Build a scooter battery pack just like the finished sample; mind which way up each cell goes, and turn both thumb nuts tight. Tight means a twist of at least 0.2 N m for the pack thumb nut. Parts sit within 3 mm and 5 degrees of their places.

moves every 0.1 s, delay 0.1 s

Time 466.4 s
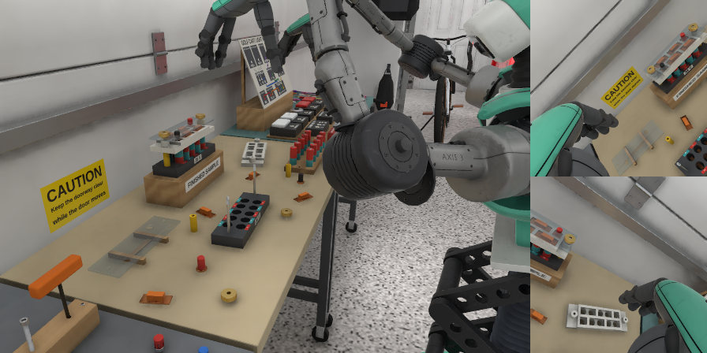C523 R521534526500600500414500550096t515488623i521606624m504606625r487607622l472604602e608531544 L491521421500600500587500450096t515512623i521394624m504394625r487393622l472396602e532541365

hold
R501496499e503495500 L501496500
R502487499e506483498 L502488499e503489499
R503477499500500501500e510470496 L503478498500500501500e504480501
R503471499e511464494 L504471498e504476503
R502472499e508467493 L502472499e503477506
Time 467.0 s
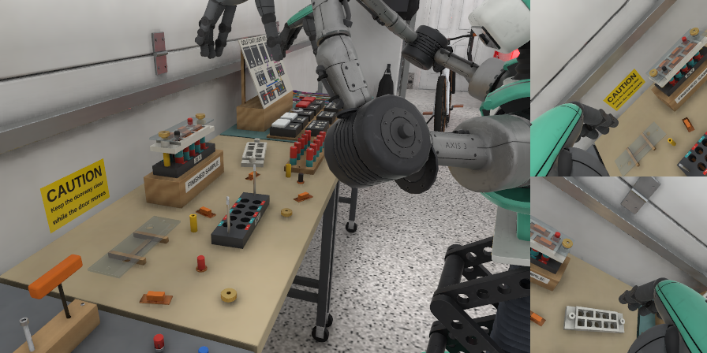C523 R521528526500600500413500550096t515488623i521606624m504606625r487607622l472604602e610525543 L492515420499600500586501450096t515512623i521394624m504394625r487393622l472396602e533537365

R500475500e506470493 L500475500e503478505
R498477501e506470493 L498477501e504477504
R498479501e506470494 L498479501e504478502
R499483501e506473495 L499483501e505480500
R499492500e504481497 L499491501500500499500e504488499
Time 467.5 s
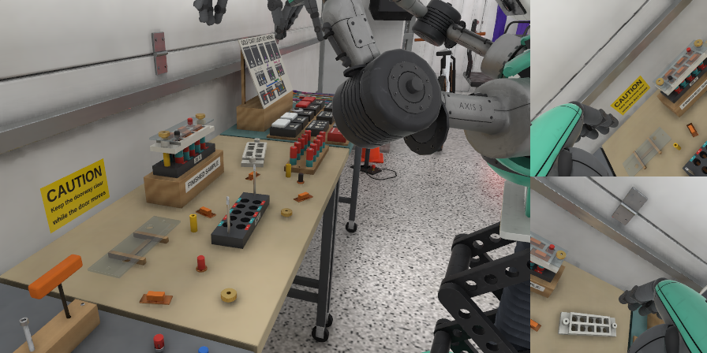C523 R521515526500600500413500550096t515488623i521606624m504606625r487607622l472604602e614506539 L492501420499600500586501450096t515512623i521394624m504394625r487393622l472396602e535523367

R499500501500500500500 L498499501
hold
hold
R500498500500500500500
R501497499
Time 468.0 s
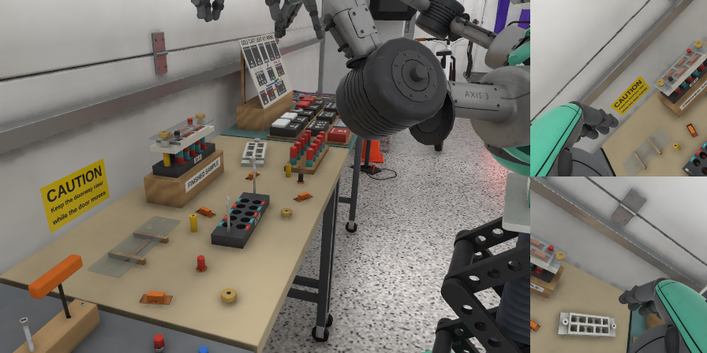C523 R521515527500600500413500550096t515488623i521606624m504606625r487607622l472604602e615505539 L491502421501600500587499450096t515512623i521394624m504394625r487393622l472396602e535522367

B501501502
B504508512
B511519529
B518532547
B523540559
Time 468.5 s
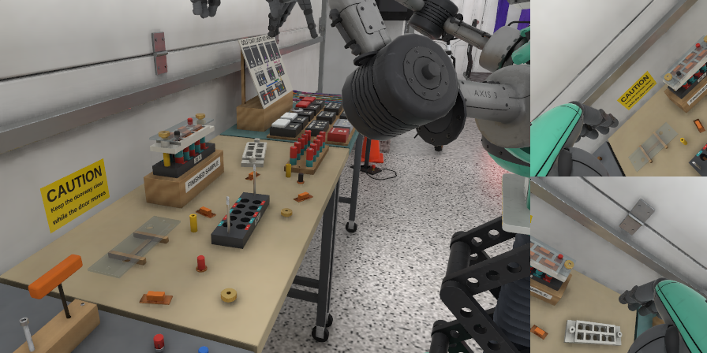C523 R513514519499600499411500546096t515488623i521606624m504606625r487607622l472604602e608504536 L489500412500600499589500454096t515512623i521394624m504394625r487393622l472396602e534522362

L493504494 B524544564
B523542562
B519534551
B513522534
hold
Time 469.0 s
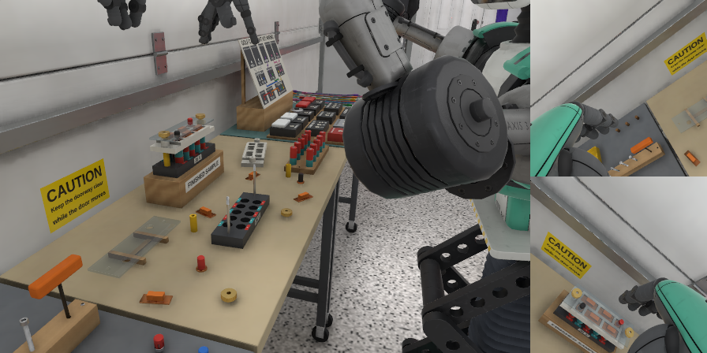C523 R478515477501600501404500527096t515488623i521606624m504606625r487607622l472604602e569504515 L475502367501600501596499473096t515512623i521394624m504394625r487393622l472396602e532522330

hold
hold
hold
hold
hold
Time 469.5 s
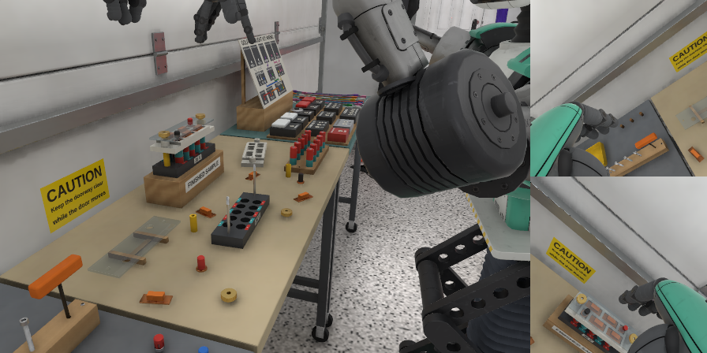C523 R478515476500600500403500526096t515488623i521606624m504606625r487607622l472604602e565504512 L476501367500600500597500474096t515512623i521394624m504394625r487393622l472396602e533522326

hold
hold
hold
R500500499499500500500
R499502495497500500500
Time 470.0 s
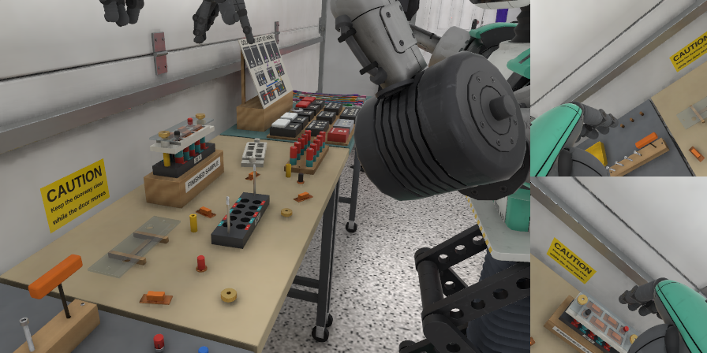C523 R478515476500600500403500526096t515488623i521606624m504606625r487607622l472604602e565504512 L476501366500600500597500474096t515512623i521394624m504394625r487393622l472396602e532522326

R497504490493500501500
R497505484487500502500e501506505
R497507478481500502500e502507507
R497507473476501502500e501511508
R497505468470502501500e501514509
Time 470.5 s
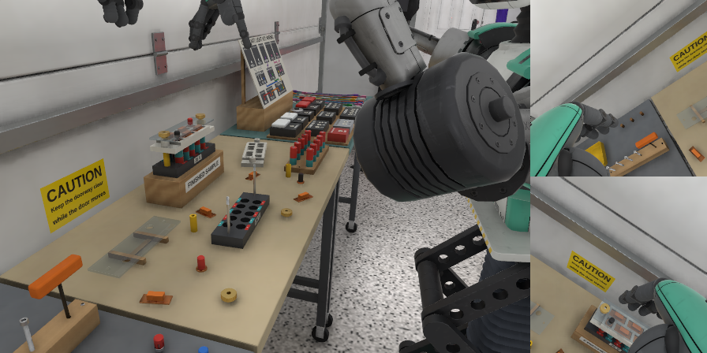C523 R476517467498598480403503526096t515488623i521606624m504606625r487607622l472604602e565507513 L476501366500600500597500474096t515512623i521394624m504394625r487393622l472396602e532522326

R498502462464503499500e502516510
R500497459458504497500e502518511
R503489460453506494500e503520512
R505481463447508490500e504522513
R507470469442509485500e506524514
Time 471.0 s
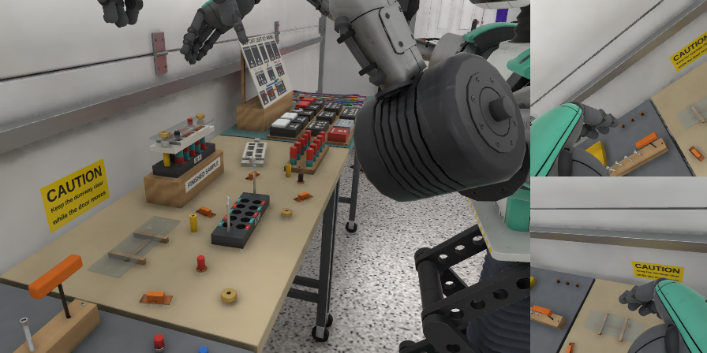C523 R476514446498563423406526524096t515488623i521606624m504606625r487607622l472604602e565515518 L476501366500600500597500474096t515512623i521394624m504394625r487393622l472396602e532522326

R507462479437509480500e508526515
R505453493433509476500e509527515
R503447509429509471500e513528516
R502444528426507466500e512529514
R500445547423504463500e515529514
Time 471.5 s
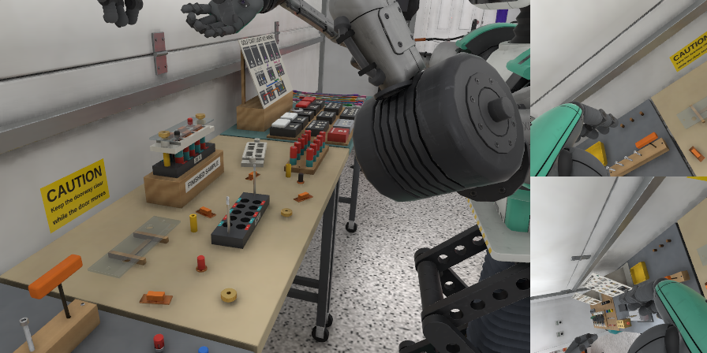C523 R478489440486461409428567482096t515488623i521606624m504606625r487607622l472604602e569527525 L476501366500600500597500474096t515512623i521394624m504394625r487393622l472396602e532522326

R498453564421500461500e517529514
R498463577420497462500e519527514
R498477584421494463500
R500492585422492464500
R504507581424491465500
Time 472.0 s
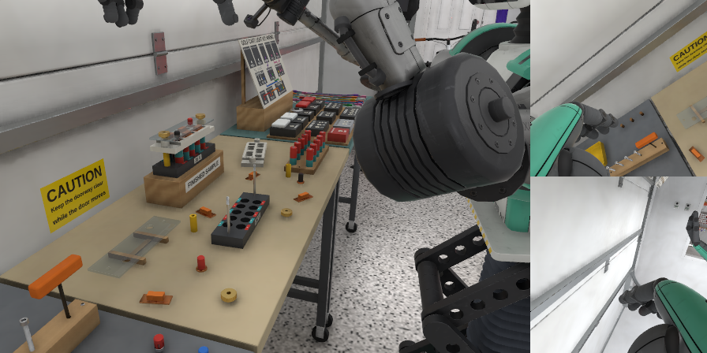C523 R475469483433427514469510405096t515488623i521606624m504606625r487607622l472604602e580542533 L476501366500600500597500474096t515512623i521394624m504394625r487393622l472396602e532522326

R509520571426490467500
R513531559429489468500
R516541545431490469500
R520547532435491469500
R525550519440493469500
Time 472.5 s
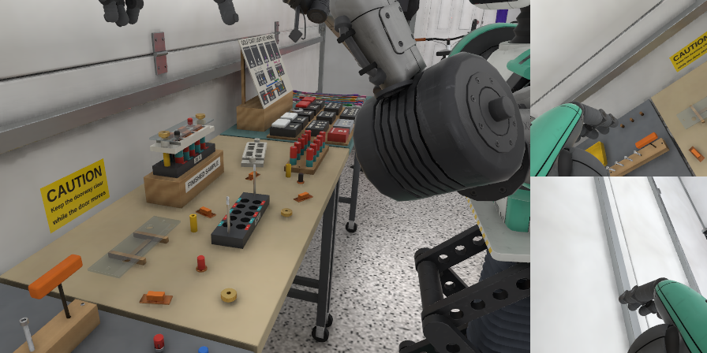C523 R479486510409506541467430437096t515488623i521606624m504606625r487607622l472604602e590549537 L476501366500600500597500474096t515512623i521394624m504394625r487393622l472396602e532522326

R531551512447496469500
R535553508454499468500
R539555508462502466500e527503507
R542554511471504466500e526501506
R543551516481506466500e524499506 L500500500
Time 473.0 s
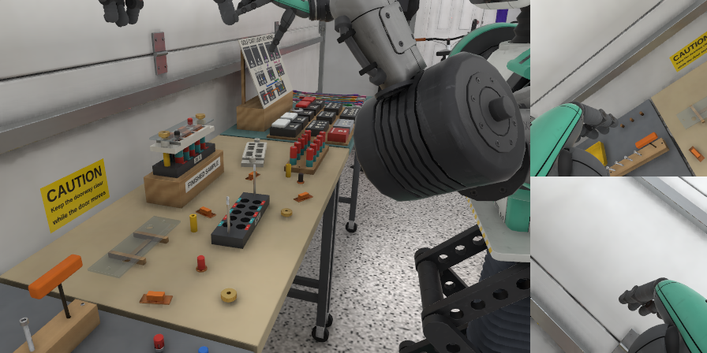C523 R496515515431573504427431498096t515488623i521606624m504606625r487607622l472604602e603553541 L476501366500600500597500474096t515512623i521394624m504394625r487393622l472396602e532522326

R543548520490505467500e523496506
R542541522496504470500e521494505
R541535523500502473500e520492504
R539528522502501475500e517492504
R535522520503499478500e513492503
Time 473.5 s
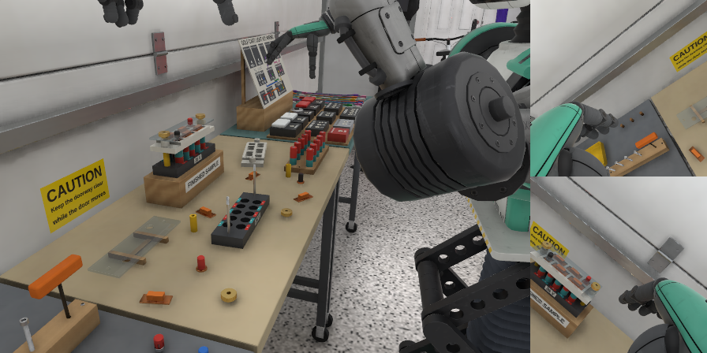C523 R518537524475597497404475511096t515488623i521606624m504606625r487607622l472604602e615551544 L476501366500600500597500474096t515512623i521394624m504394625r487393622l472396602e532522326

R530516516503498482500e511493503
R523511512502498487500e509493502
R517508508502499490500e507495502
R510503505501499494500
hold
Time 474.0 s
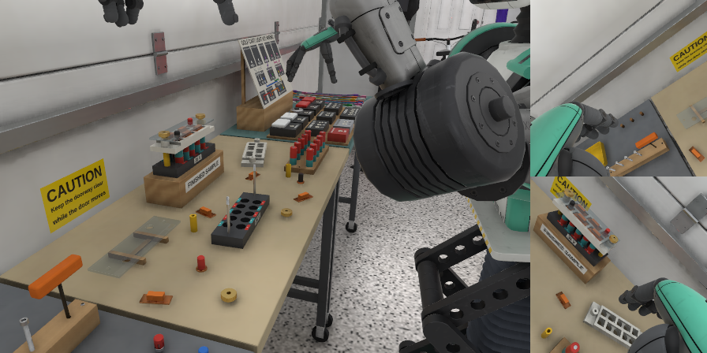C523 R532544531499600500400499509096t515488623i521606624m504606625r487607622l472604602e621548545 L476501366500600500597500474096t515512623i521394624m504394625r487393622l472396602e532522326

hold
R500500500
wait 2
Rm500499500
Ri498500500m500485500r500492501l500498501
Ri496500500m500453485r500462496l502480507
Ri495500500m501445465r502437471l505448498
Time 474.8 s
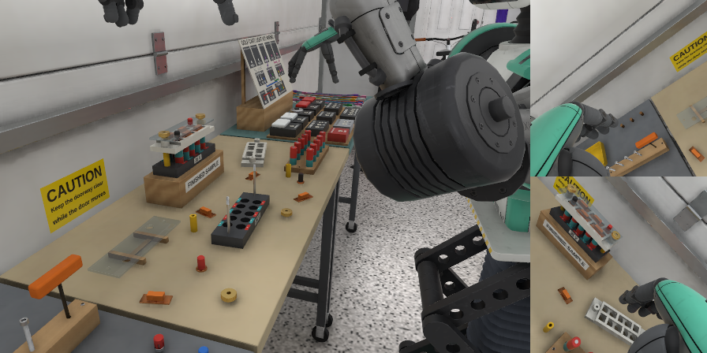C523 R532544531500600500400500508096t515488623i520606624m504597625r488602622l472603603e621548545 L476501366500600500597500474096t515512623i521394624m504394625r487393622l472396602e532522326

Rm502457453r502446450l507438471
Ri498500500m502482464r502472451l505458452
Rr501495472
Rm501499494l501500484
Rr500501497l501500498
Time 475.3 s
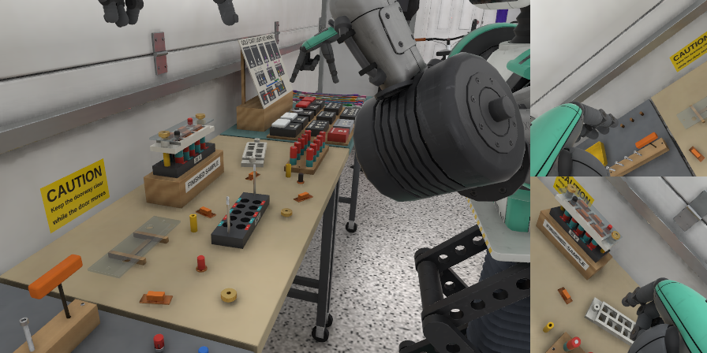C523 R532544531500600500400500508072t515488623i516605624m506544576r490540568l478539563e621548545 L476501366500600500597500474096t515512623i521394624m504394625r487393622l472396602e532522326

R500505500t500505501i500495501l500500497 L501499502501501500500t500495501i500505501m500506500r500506500l500504502
R501515500500499500500t500511501i500489501r500500499 L502499505503502500500t500489501i500511501m500511500r500511500l500508504e503499496
R501528501t500512501i500489501 L505509511506505500500t500489501i500512501m500512500r500512500l500508504
R502540502500498500500t500513500i500488500 L509526519510508501500t500488500i500512500m500512500r500512500
R502549501501497500500t500512500i500486500 L511540525514511501500t500488500i500511500m500512500r500512500l500506503
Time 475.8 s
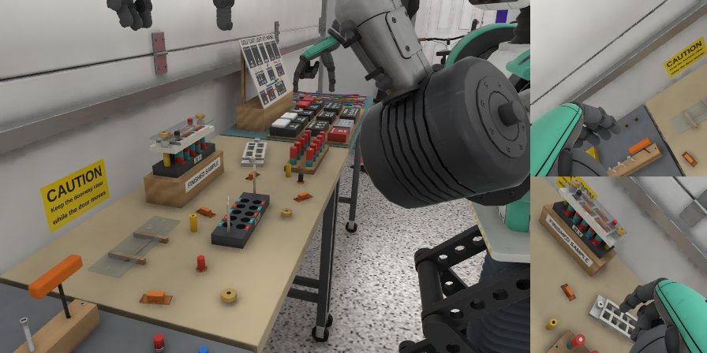C523 R532552531500600500400500507055t515499624i516594625m507544574r490540566l478539559e623551544 L477504369500600506595501469081t515501624i521406626m504405625r488405622l472403606e533523324

R502553500501497500500t500513500i500487500 L512546527516512500500t500488500i500511500m500512500r500512500l500510503
R502552500500497500500t500514500i500487500 L513547527516513500500t500487500i500511500m500512500r500512500l500514502
R503551501500497500500t500512500i500488500 L513549528516513500500t500489500i500512500m500512500r500512500l500514501
R503546501500497500500t500510500i500490500 L513549529516513501500t500490500i500510500m500510500r500510500l500511500
R502535501t500508500i500496500 L512548529516512501500t500497500i500506500m500505500r500505500l500505500
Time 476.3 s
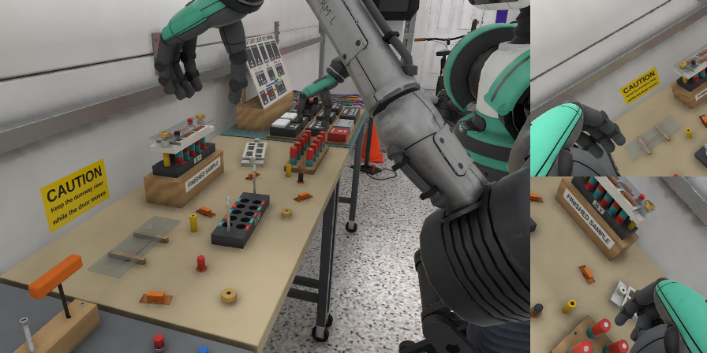C523 R534578532500600500400500502026t515518624i516574625m507544574r490540566l478539559e631567537 L483527384503595531587513452044t515483624i521424626m504424625r488424622l472420609e544540313

R501522501501499500500t500502500i500497500 L512548529516512501500t500498500i500503500m500503500r500503500l500504500
R500510500t500503500i499498500 L512548529516513500500t500501500m500501500
Rt500505499i500493499m500500499r500500499 L511549529516513500500t500494499i500504499m500502499
Rt500501500i500499500m499500500r501500500 L510548529516512500500t500498500i500500499m500501500
Rt500506499i500494499m500500499r500500499 L509542526514511501500t500495500i500502500m500501500
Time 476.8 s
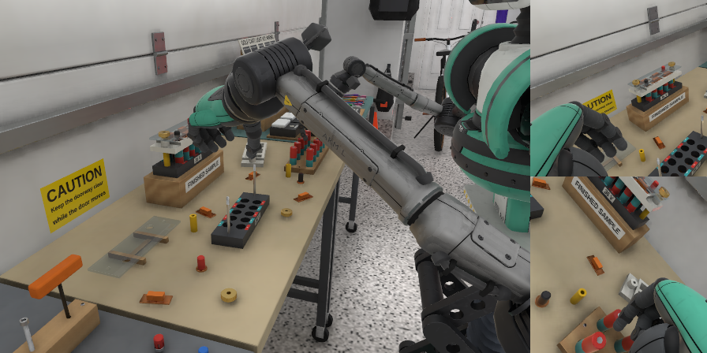C523 R534586532500600500400500501014t515526624i516567625m506544574r490540566l478539559e635572533 L490553401512582555573530439033t515477624i521431625m504429625r488428622l472426609e558554306

Rt500498501i500503501m500500501r500500501 L508533520511508501500t500500501i500498500
L505521512507505500500
L503510506t500501500i500499500m500499500
Rt500499500
L500500500
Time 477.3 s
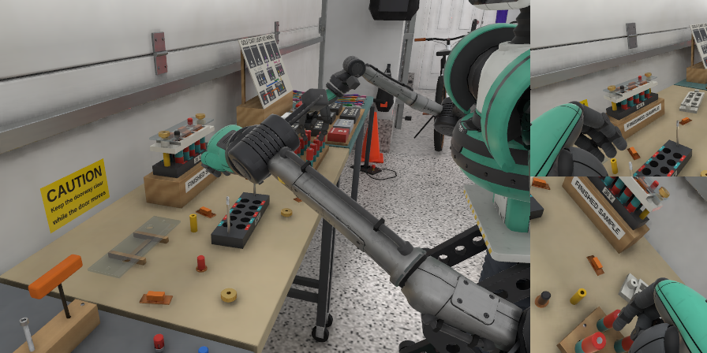C523 R534586532500600501400500501017t515524625i516569626m506544575r490540567l478539559e635572533 L493562407517576563568537437033t515477625i521429625m504429625r488428622l472426609e560564310

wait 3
L500499499
R500499499
hold
hold
R500500500
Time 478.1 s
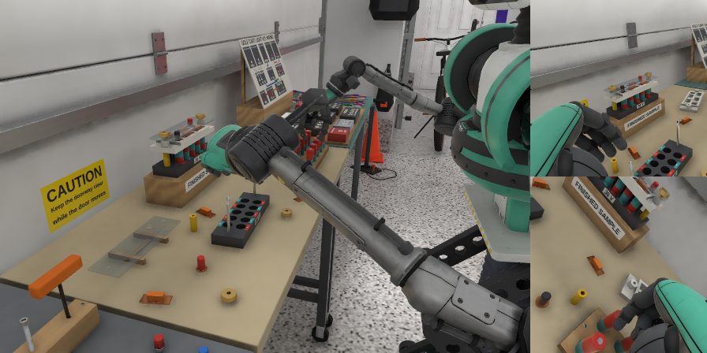C523 R534586532500600501400500501017t515524625i516569626m506544575r490540567l478539559e635572533 L492562407517576563568537437034t515477624i521429625m504428625r488428622l472426609e560563310

hold
Li500499500
Lt500504501i500495502m500504498r500501500
Lt500514502i498483503m500517487r500513493l501506499
Lt500525501i496477501m501524471r502529475l504522490
Lt500528498i495473496m502523456r502530455l507535469
Lt500522497i496481496m502512467r503517458l505527458
Lr501504471l502512462
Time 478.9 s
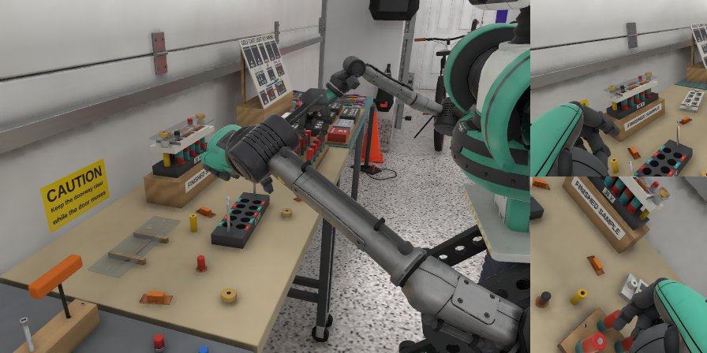C523 R534586532500600501400500501017t515524625i516569626m506544575r490540567l478539559e635572533 L492562407517576563568537437061t515504625i517401626m505456587r490460586l478456589e560563310

Lm500501494l500501480
Lm500500495
Lr500499498l501500498
Lr500500499
R499502500 Lr500500499
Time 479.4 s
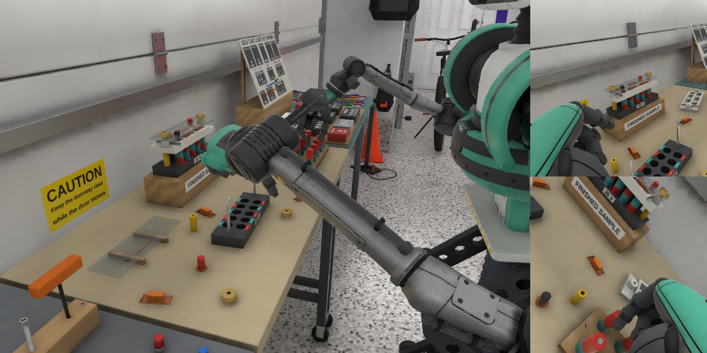C523 R534586532500600501400500501017t515524625i516569626m506544575r490540567l478539559e635572533 L493562407517576563568537437072t515512623i515394624m506457574r490460567l479461560e560563310

R498508499499499500500 Lr500500499
R497514498
R496518498
R497519498
R498518499
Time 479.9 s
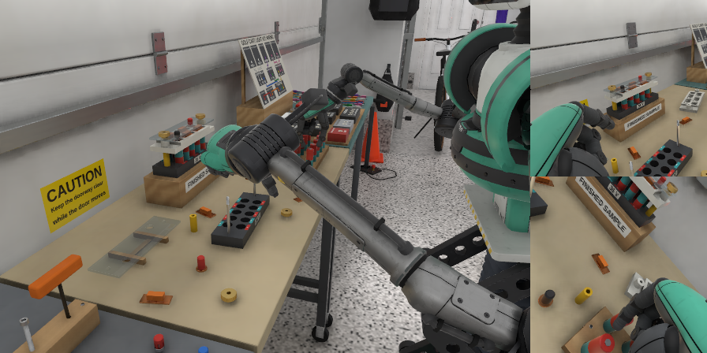C523 R532591531500600500400500500017t515524625i516569626m506544575r490540567l478539559e635573532 L492562407517576563568537437072t515512623i515394624m506457574r490460566l479461560e560563310

R500513500
R500507500
hold
hold
hold
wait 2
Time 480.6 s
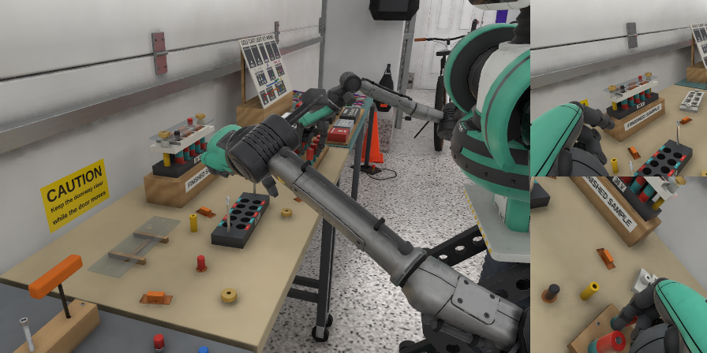C523 R532596531500600500400500500017t515524625i516569626m506544575r490540567l478539559e636575531 L492562407517576563568537437072t515512623i515394624m506457574r490460566l479461560e560563310

Rt500506500i500494500
R500500500
Rt500506500i500494500
Rt500505500i500493500
Rt500503500i500497500
Rt501511497i502488496m500500498r500500498l501500499
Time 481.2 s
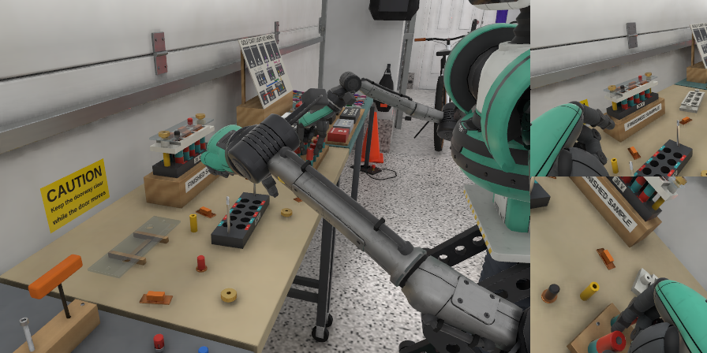C523 R532596531500600500400500500008t515530625i515563626m506544575r490540567l478539559e636575531 L493562407517576563568537437072t515512623i515394624m506457574r490460566l479461560e560563310

Rt502522492i504478491m500500497r500500497l501501498
Rt503530487i505471486l501501497
Rm500500497r500500497
R501498500t503529487i504471486m500500497r500500497l500500498
R501490500t504529488m500500497r500500497l500500498
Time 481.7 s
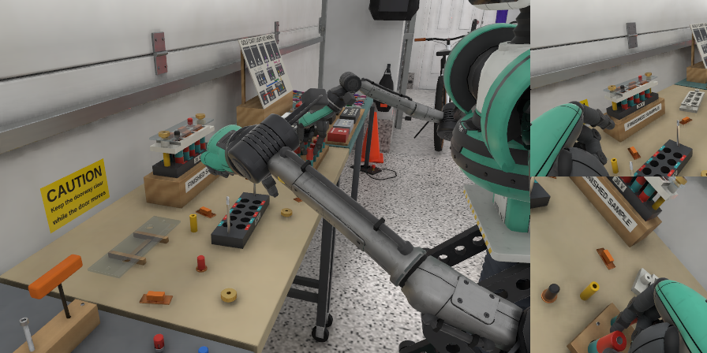C523 R532596531500600500400500500005t515532624i517561626m506544571r490540563l479540556e636575531 L492562407517576563568537437072t515512623i515394624m506457574r490460566l479461560e560563310

R500480500m500500497r500500497l500500498
R499468499
R497462495500499500500m500500497r500501497l500501498
R488466480500496500500
R478474464500493500500m500500497r500501497l500501498
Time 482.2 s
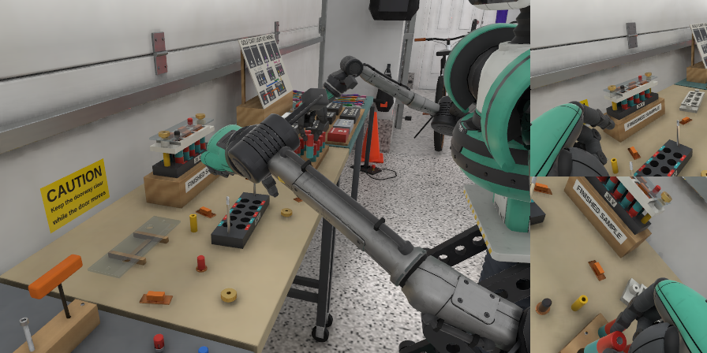C523 R531583530500600500400500499006t515532624i516561625m507544567r490541559l478540553e633571534 L493562407517576563568537437072t515512623i515394624m506457574r490460566l479461560e560563310

R472483453500491500500e460493506
R470487450500491500500m500500497r500501498l500501498e454501498
R469488449499490500500e449506491
R469488450499490501500
R469488450500490501500t505529488m500501499r499502499
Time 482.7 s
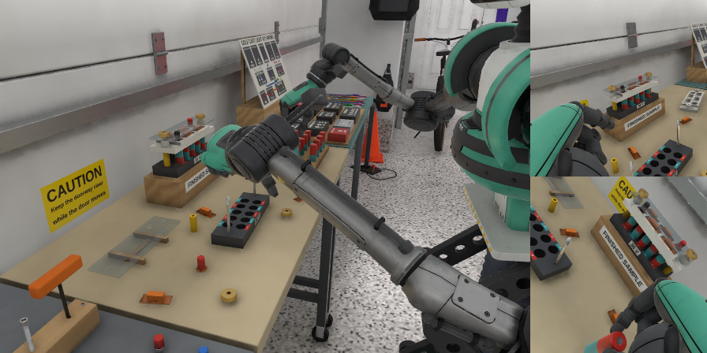C523 R517576506501600500401501483006t515532624i516561625m507544563r490542556l478542551e613568536 L492562407517576563568537437072t515512623i515394624m506457574r490460566l479461560e560563310

R470488450500491501500
R470488450500491501500
R470489450499490500500
R470489450500490500500
R470489450500490501500
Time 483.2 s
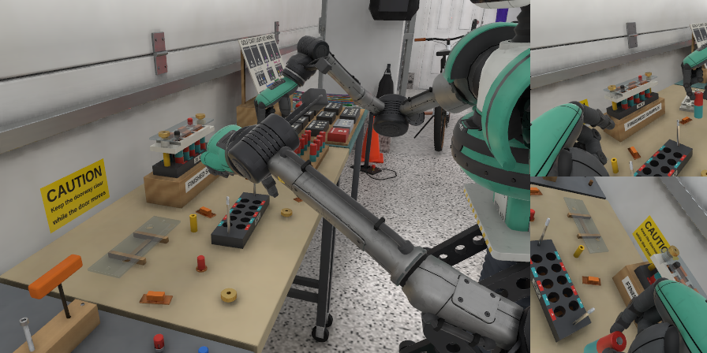C523 R502570482501600500406501467006t515532624i516561625m507545562r490543555l478542551e587569526 L492562407517576563568537437072t515512623i515394624m506457574r490460566l479461560e560563310

R469489449500491501500
R470491450499491501500
R472502453499491501500
R475517460499492501500
R484536475
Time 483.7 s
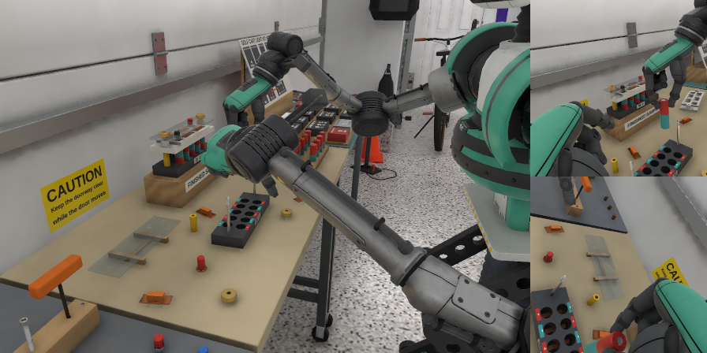C523 R487568457501600500412501452006t515532624i516561625m507545562r490543555l478542551e568564511 L492562407517576563568537437072t515512623i515394624m506457574r490460566l479461560e560563310

R494548490
R500547499500500501500
R501535501
R501518501
R501508500
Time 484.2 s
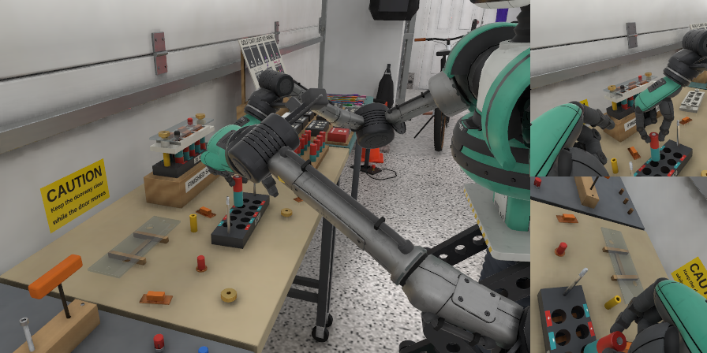C523 R484587453500600500413500450006t515532624i516561625m507545562r490543555l478542551e570571506 L493562407517576563568537437072t515512623i515394624m506457574r490460566l479461560e560563310

hold
R500500500
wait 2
R500500500500500501500
R499502500500500502500
R499504500
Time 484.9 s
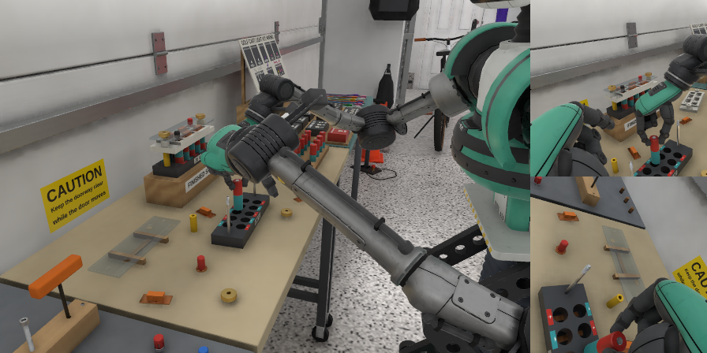C523 R484588453499600500413500450006t515532624i516561625m507545562r490543555l478542551e571572506 L492562407517576563568537437072t515512623i515394624m506457574r490460566l479461560e560563310

R498505501
R497505502t505530487i504472487
R497505501
R499506500
R501508500
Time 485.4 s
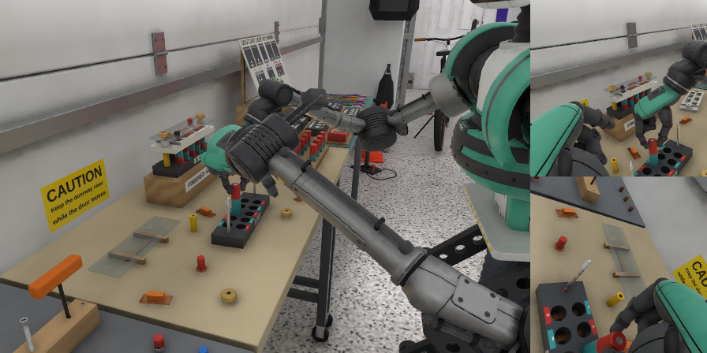C523 R483591453498600500413499450006t516532624i517561626m507545562r490543555l478542551e571573506 L492562407517576563568537437072t515512623i515394624m506457574r490460566l479461560e560563310

R501509500
R501508500
R501506500
hold
hold
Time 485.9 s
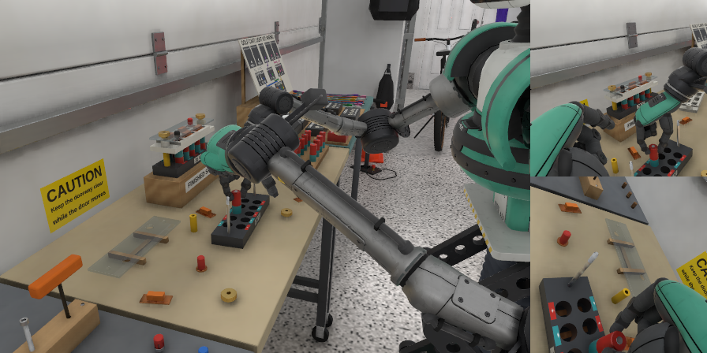C523 R483595453498600500413499450006t516532624i517561626m507545562r490543555l478542551e573575506 L492562407517576563568537437072t515512623i515394624m506457574r490460566l479461560e560563310

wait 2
R500499500t504520493i502480493
R500498500t501505499i500495499
Rt500499500i500501500
R500495500t499498500
R500486500i500501499
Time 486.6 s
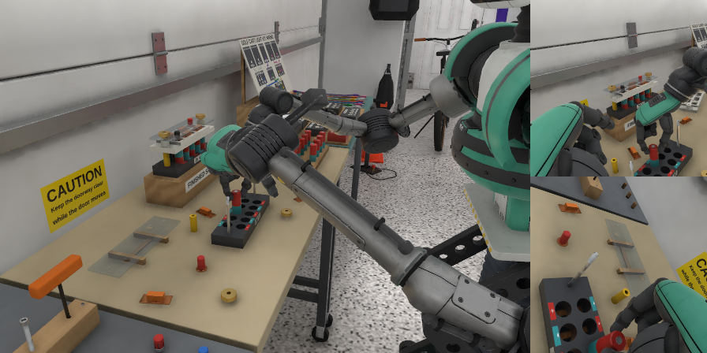C523 R483594453498600500413499450008t516531625i517563626m507545562r490543555l478542551e573574506 L492562407517576563568537437072t515512623i515394624m506457574r490460566l479461560e560563310

R501474500t500498500i500502500
R503462504t500494500i500507500m500499503r500499502l500499501
R506456512i499506500m500499506r501496504l501497503
R513468529t499496500r500499505l500499504
R520487545i498501500m500500506r500499503l501499503
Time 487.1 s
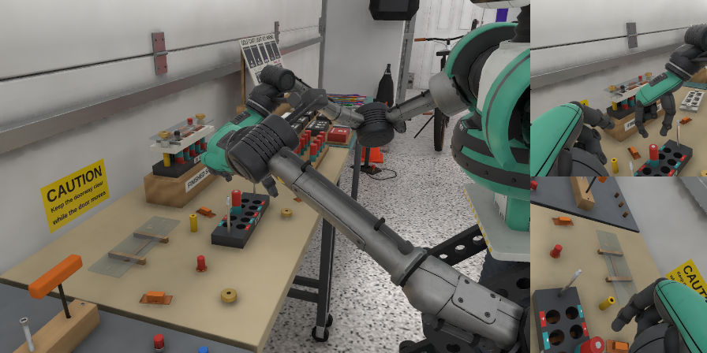C523 R484581455498600500413498450016t516525624i517569626m507544565r490542557l478541552e570570508 L492562407517576563568537437072t515512623i515394624m506457574r490460566l479461560e560563310

R524502554i499500500m500500506r500500506l501500506
R524506556
R524507555m500499503r500499505
R524507555m499500502r500500502
R525507554500500498500
